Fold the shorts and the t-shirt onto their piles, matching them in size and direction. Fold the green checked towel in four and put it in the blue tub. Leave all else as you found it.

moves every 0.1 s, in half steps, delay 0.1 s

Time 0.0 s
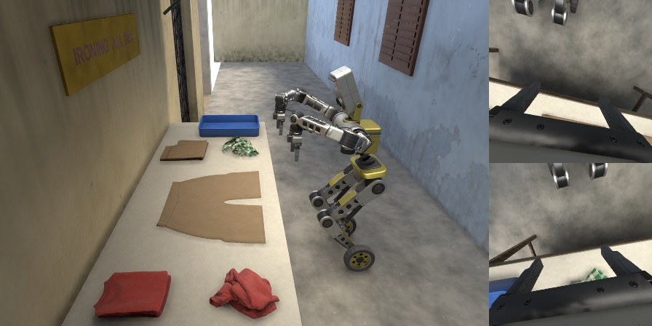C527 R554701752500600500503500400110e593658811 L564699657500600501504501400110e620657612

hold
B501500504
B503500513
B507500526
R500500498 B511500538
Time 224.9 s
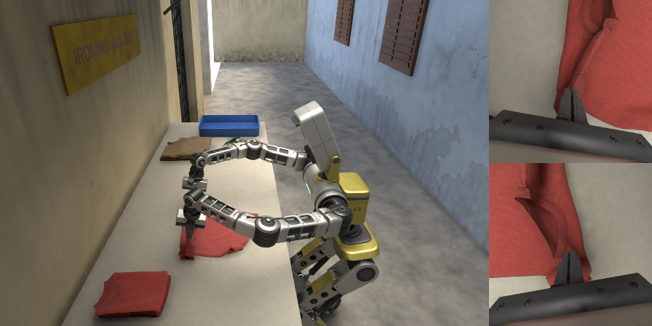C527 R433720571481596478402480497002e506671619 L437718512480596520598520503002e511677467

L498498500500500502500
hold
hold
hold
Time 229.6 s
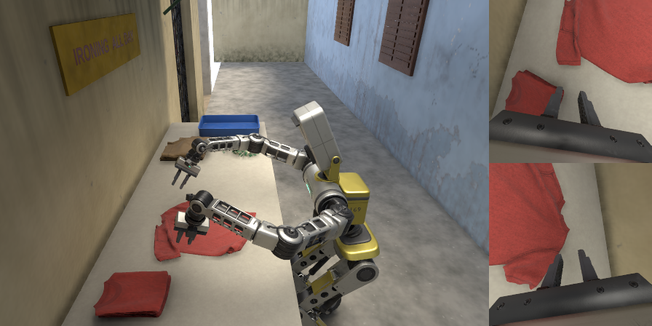C527 R417700582450582472415447497030e509666627 L443696476465591523593531517030e527671444

R518482514498500492500 L568492451504494481500
R518482514498500492500 L570496450504492481500
R518482514496498493500 L573500452502488481500
R516482515497498495500 L573502454500484484500
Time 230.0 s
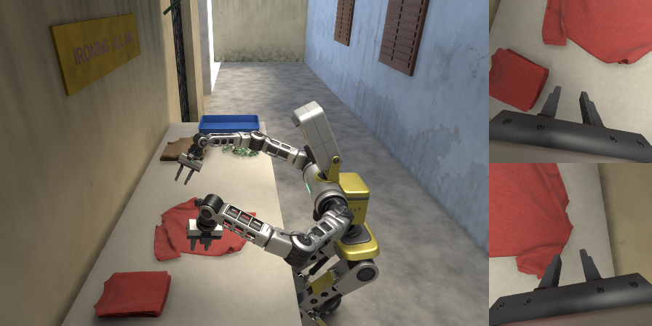C527 R421696585455584470412452497036e511665630 L459695465477594524595518524036e536672436

R516480515497498495500 L573502454498482484500
R517480512498498492500 L573502454498484482500
R516482515498498492500 L574504455500484482500
R515484513496498493500 L574508457500484484500
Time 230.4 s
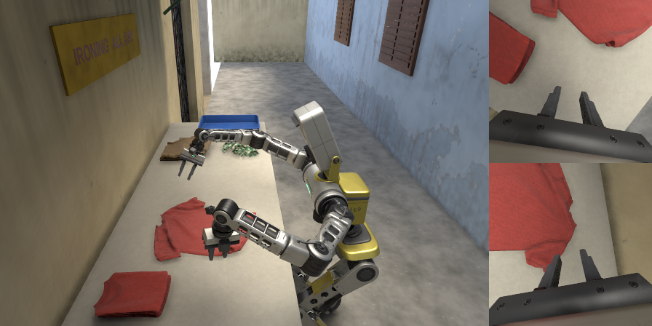C527 R424692589459586468410456496036e512663632 L475696455486597520593506536036e546673429

R515486513496500493500 L576510459498484484500
R515486513499500494500 L575510461498484484500
R513486511499498494500 L568512465499484486500
R512488507499498494500 L560514469499486486500
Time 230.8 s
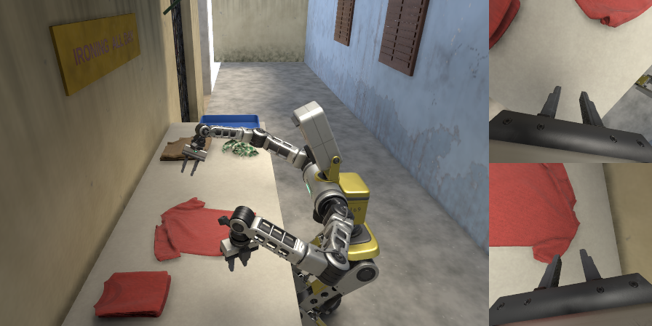C527 R428689591464587466408460497036e513662633 L492698446494598518588496548036e558677424

R510494506 L548512476499490488500
R505496505500500498500 L533508484498494492500
R503498503 L517504492
L505502497
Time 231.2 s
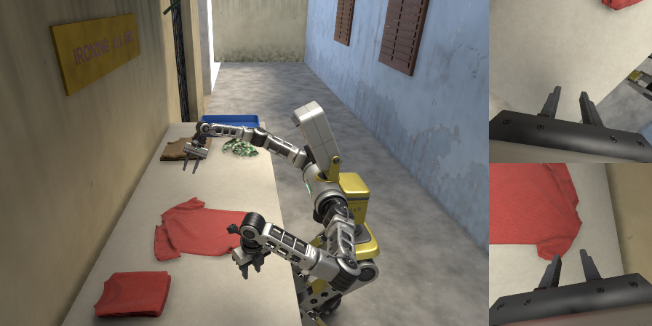C527 R429688592466587465407462496036e513661634 L499700443499599517585492552036e563679422

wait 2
L499500502
B500500502
R499500496 L497500503 B500500503
R498500492500498498500 L497500503 B500500505
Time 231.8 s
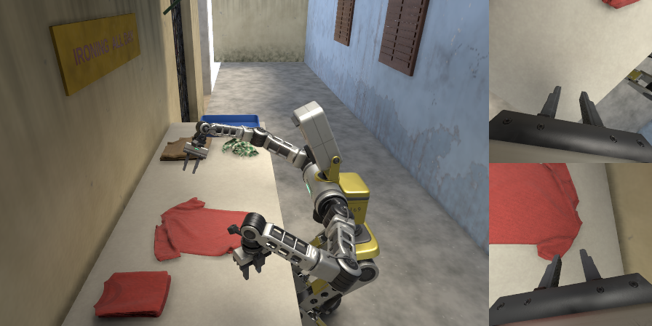C527 R429688592466587465407462496036e513661633 L500700443499599517585492552036e563679422

R498500492 L495500503500502500500 B500500507
R498502490 L493500506 B500500508
R498500492 L490500509500502500500e495488503 B500500509
R498500492500498502500 L488500509500504500500e493488504 B500500511
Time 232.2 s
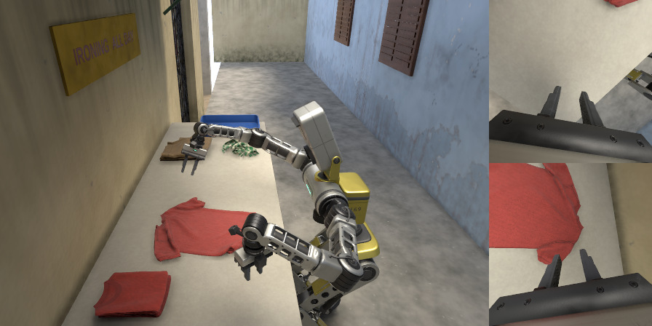C527 R428688586468587464407463493036e510661629 L501700442499599517584492553036e565677422

R498500492 L486498512e484496504 B500500513
R498500490500498500500 L485500514502504500500e483496504 B500500514
R498500492 L481502515502506500500 B500500515
R500500492 L479500517500506500500 B500500517
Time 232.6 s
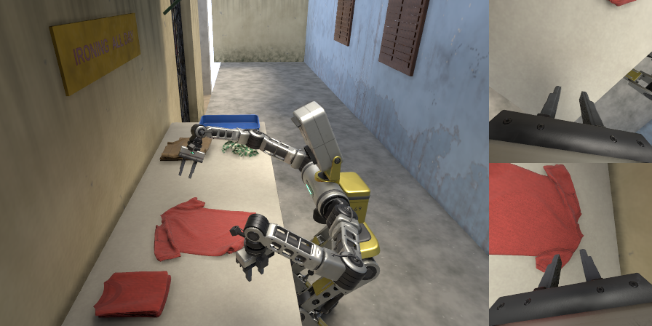C527 R426688579469587462408462489036e507661626 L502700441499598517584491554036e566677422

R501498494 L478500520500506500500 B500500518
R499500494500498500500 L476500520500506500500 B500500519
R499500494 L472500521500506500500 B500500520
R499500494 L471500524500508500500 B500500521
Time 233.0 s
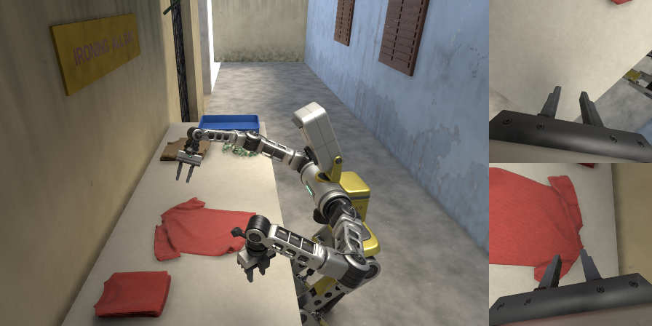C527 R425688567472587460409463482036e502661618 L503700440499598517583491555036e569675422

R499500494 L471500525500508500500 B500500521
R501500496 L469500526500508502500 B500500522
R501500498498498500500 L467500526500508502500 B500500523
R499500496 L467500526500508500500 B500500523
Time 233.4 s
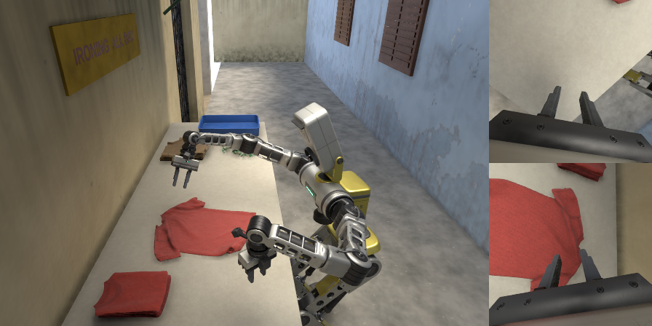C527 R424688555475587458410463476036e497661611 L503700439499598518583491555036e570673423

R499500496 L466500529500508500500 B500500524
L466500529500510500500 B500500524
L466500529500510500500 B500500524
R500500500 L464500531500510500500 B500500524
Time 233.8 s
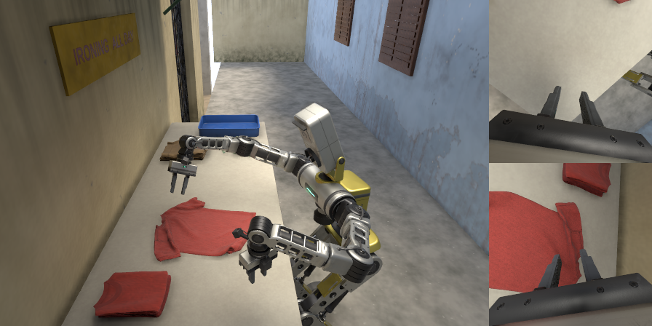C527 R424688542478587456413463469036e493661603 L504700439499598518583491555036e571672424

L464500529500510500500 B500500524
L464500529498508500500 B500500523
L464500529498508500500 B500500523
R499500502 L464500529500510500500 B500500523
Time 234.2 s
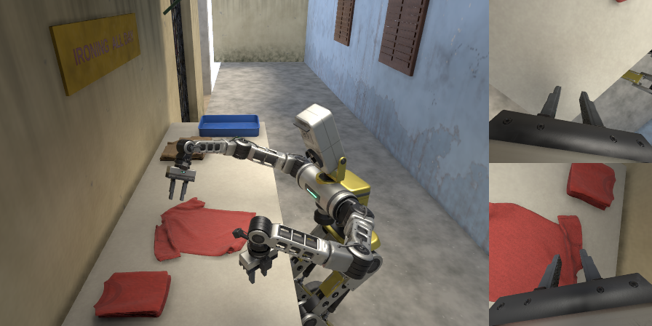C527 R425688529482587454415462463036e489661596 L504700439499599517583491556036e572670426

L466500529500510502500 B500500522
R500500502 L466500529500508502500 B500500521
R501500504 L467500526500508500500 B500500521
R499500504 L467500526500508500500 B500500520
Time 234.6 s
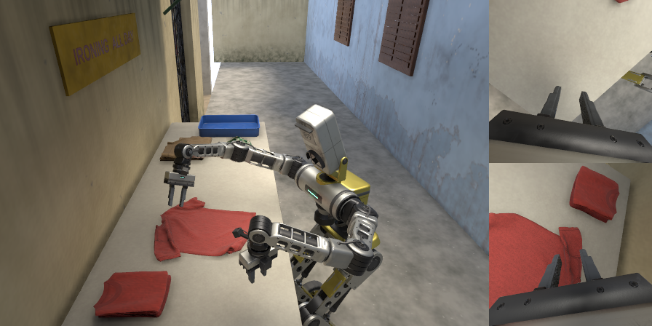C527 R427688519485587453418463457036e486661589 L503700439498599517583492555036e572669429

R499500504500502500500 L469500526500508500500 B500500519
R499500504 L471500525500508500500e471492517 B500500518
R499500504 L471500524500508500500e474490519 B500500516
R498500507 L473500523500508500500 B500500515
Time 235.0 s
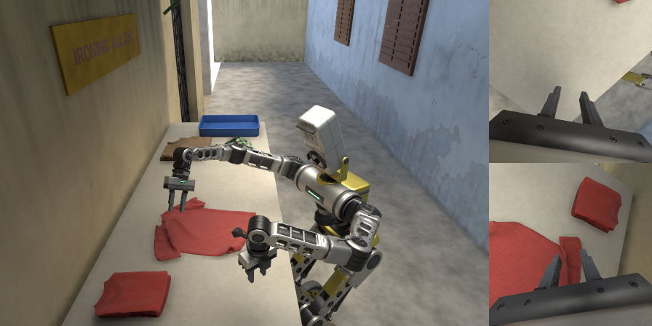C527 R429688510487587452420462453036e484661584 L503700440499598517583491555036e572668432

R498500507 L474500521500506500500 B500500514
R499498506500502500500 L478500518500506500500 B500500513
R499500506 L479500517500506500500 B500500511
R498500507 L481500517500506500500 B500500509
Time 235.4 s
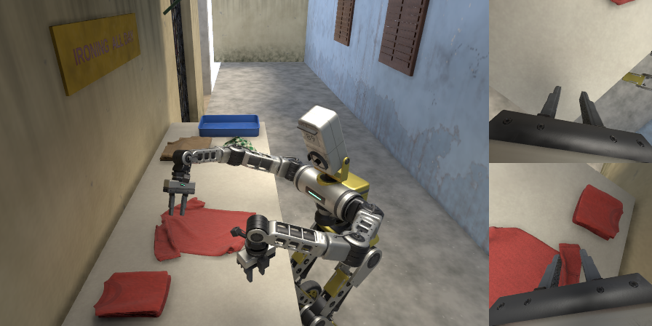C527 R430688505489587452422463450036e483661581 L502700440499598517584491554036e571667434

R498502507500502500500 L483500514 B500500508
R498500509 L486500512500502500500 B500500507
R498500509 L488500511500504500500 B500500505
R496500509 L490500509 B500500503
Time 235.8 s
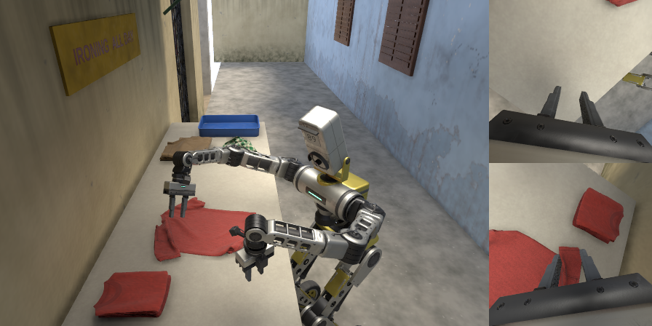C527 R431688503489587452422462449036e482661581 L501700441499598517584491554036e570667436

R496500509500502500500 L491500506500502500500
R498500509 L493500506
R499500506
R499500504 L499500502500502502500
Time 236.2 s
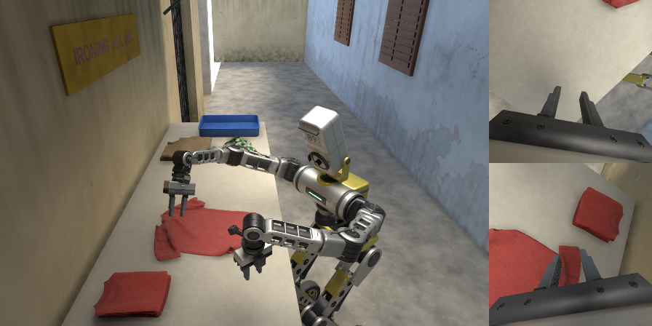C527 R430688504489587452422462450036e482661582 L500700442500598517585491553036e569667437

L498500500
L500500500500500500500
L500500500
hold
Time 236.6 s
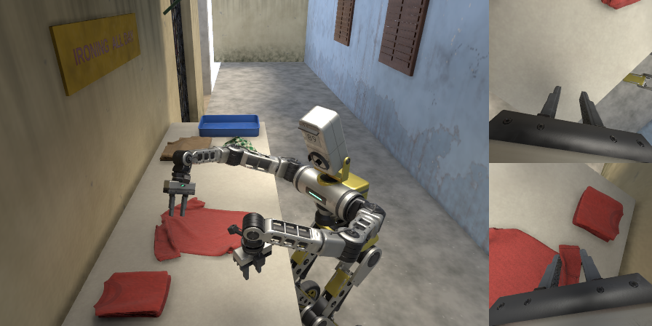C527 R430688504489587452422462450036e482661583 L499700443499598517585491552036e569667437

hold
R498502500498506499500 L499502506500494500500
R498506500497512497500 L497502513500486498500
R496510501497518497500 L495504520498480499500
R493512498495522495500 L493506524498474499500
R494512499492526494500 L494506528499470496500
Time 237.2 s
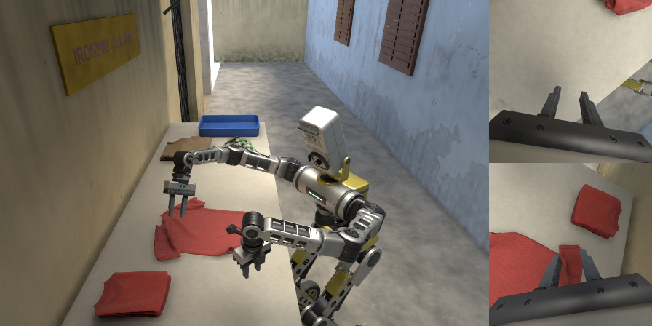C527 R429689504486586451416463459036e481662585 L499701446498599516578491562036e569667437

R492514500492530494500 L493508531499466496500
R492516500492530494500 L492508535498464499500
R493516498492530494500 L491506533498464499500
R494516499492530494500 L491506533497464497500
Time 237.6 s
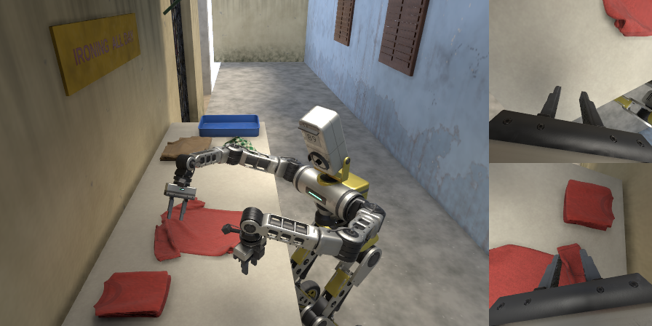C527 R428692504479584450408466481036e481663589 L497703453496599514559491580036e568667438

R492514500492530494500 L491508533497466497500
R492514500492530494500 L491508533497466497500
R492514500494532493500 L491508533499464496500
R492514500494532493500 L491508533499464496500
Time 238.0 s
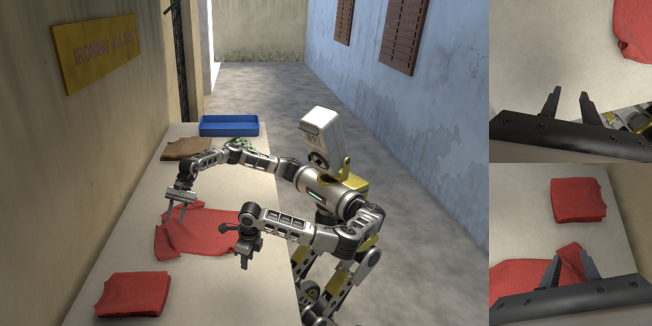C527 R426695504473583451405470502036e480664590 L495704459496599511538491592036e566666439

R493514498492530494500 L491508533498464499500
R493514498492530494500 L491506533498464499500
R494516499492530494500 L491506533497466497500
R494516499492530494500 L493508532497466497500
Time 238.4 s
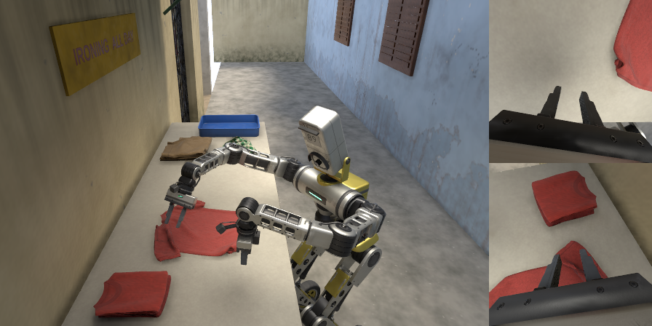C527 R424699504465582454407476529036e480663590 L493706468495600508508492599036e563665443

R492514500492530494500 L492508535497464497500
R491514498492530494500 L491506533497464497500
R492514500492532494500e503488489 L491506533499464496500
R492516500494532493500e506490490 L493508532500464498500
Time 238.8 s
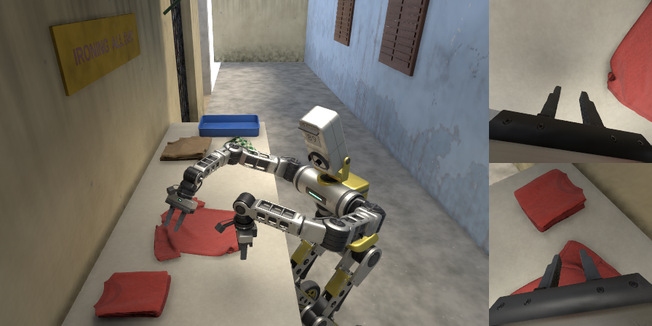C527 R422702504458581458416483551036e481662589 L491707475496600505481494598036e559664447

R493514498492530494500 L493508532498466499500
R492516500492530494500 L491508533497466497500
R492516500492530494500 L491508533497464497500
R494514499492530494500 L491508533497464497500
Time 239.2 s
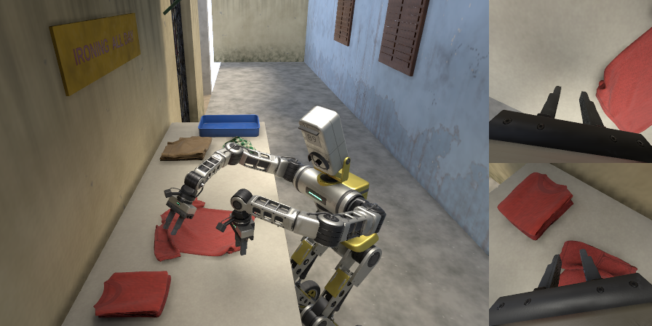C527 R421706504453581464430490571036e481662586 L490709482497600503455497589036e555663451

R494514499494530493500 L491506533500466498500
R492514500495528495500 L493506531500468498500e485490524
R493512498495526495500 L494506526497472497508
R496510501495520495500 L495504522498478499500
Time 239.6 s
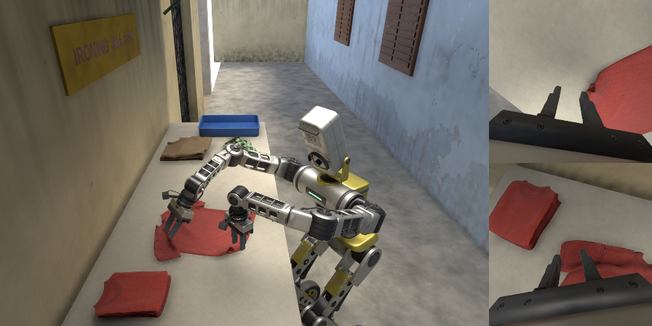C527 R419709503450581471447497585036e481662582 L488711489499600501434499575036e552661457

R498508500497514497500 L497504513500484500500
L499502506500492500500
hold
R498500500
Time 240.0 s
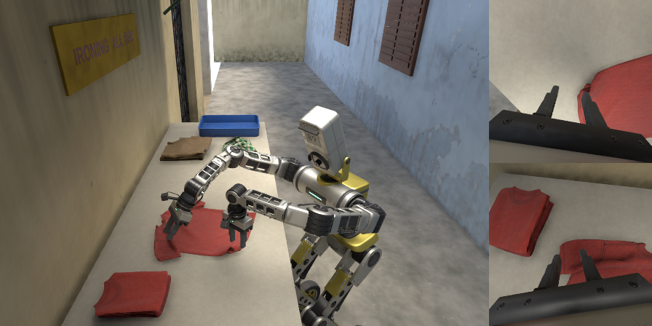C527 R419710503449582474454500589036e481663581 L487711492500600500427500568044e551661458

hold
hold
hold
R495506497 L498506500500504500500
R490512492 L497516503502510500496
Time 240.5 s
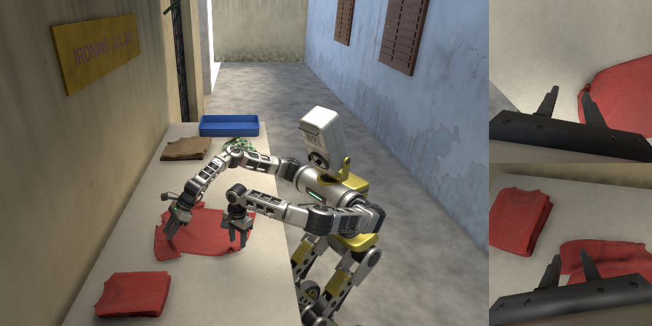C527 R418710503449582474454500589036e481663580 L487711492500600500427500568044e551661458

R485520487 L493526506502518501500
R480526484 L494530508503524503500
R476534485 L493536512503528503500
R476536485498500500503 L489540513504530501494
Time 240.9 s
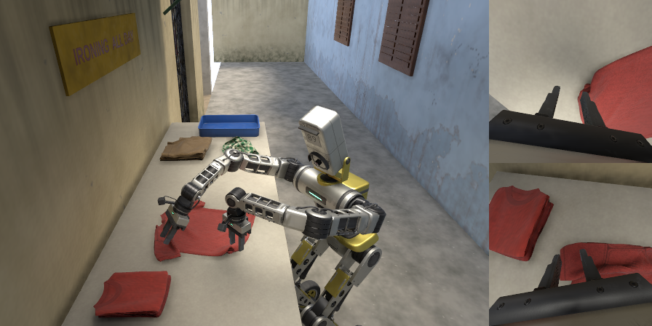C527 R415715500449582474454500589036e481668575 L486717493498600502438497579040e550665458

R478540485 L488542517504528501500
R480542486 L489540521503522503500
R483538490 L487536524500512502500
R488532493 L489530521
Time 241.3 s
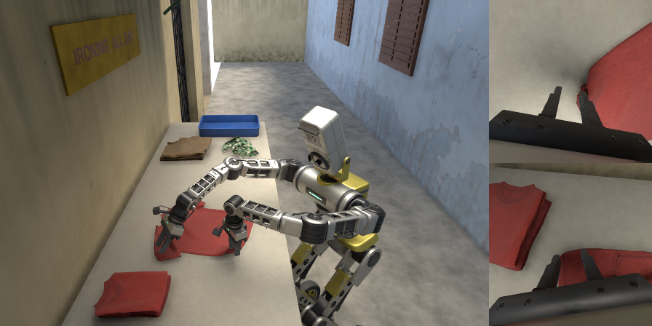C527 R410724497449582474454500589039e481674569 L484726497498600505454495589034e547671460

R493524496 L490524519
R497516497 L493514514
R498508499500500502497 L496506509
hold
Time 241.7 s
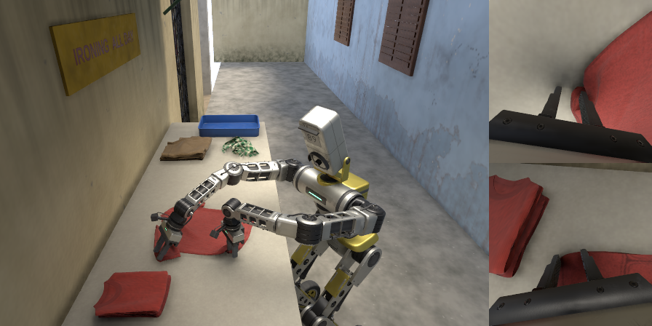C527 R408729496449582473454500589037e481677567 L482731501498600504454495589034e545673463

hold
hold
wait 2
R500502502500500498503 L500502498
R503504503
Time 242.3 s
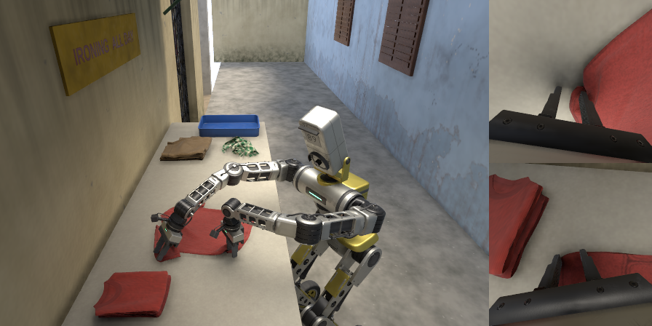C527 R408729496449582473454500589036e481677567 L481731501498600504454495589034e545673463

R505508505 L500504500
R505510505 L500504500
R503508505 L500504500
R503506503500500500497 L500504500
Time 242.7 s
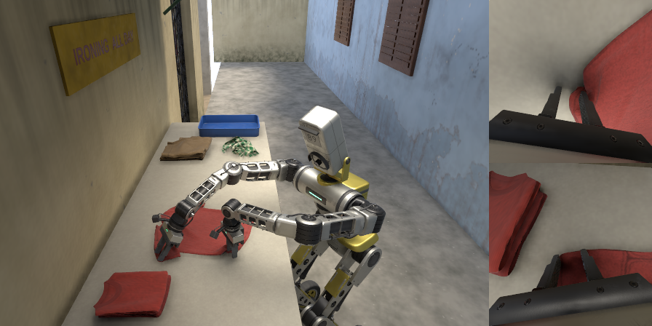C527 R409730497449582473454501589039e481677569 L481731501498600505454495589034e545673463

hold
R502506501502500500500
hold
R500506502
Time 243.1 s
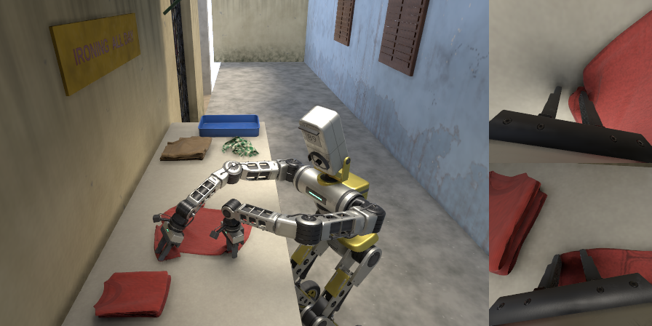C527 R409730497449581473454500589036e480677569 L481732501498600505454495589034e545673463

hold
R500506502502500500503
hold
hold
R500506500501500498497
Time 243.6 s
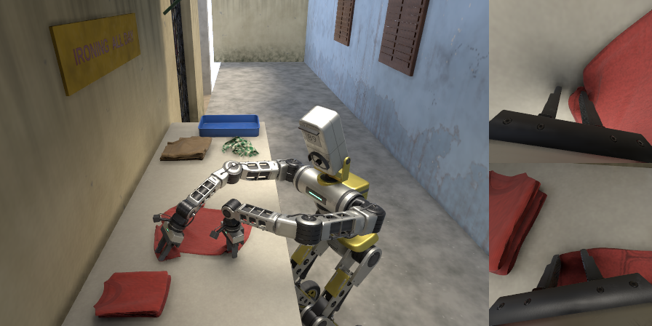C527 R409730498448581473454500589039e480677570 L481732501498600505454495589034e545673463

hold
hold
hold
R500506502500500500496 L500502500500500500495
hold
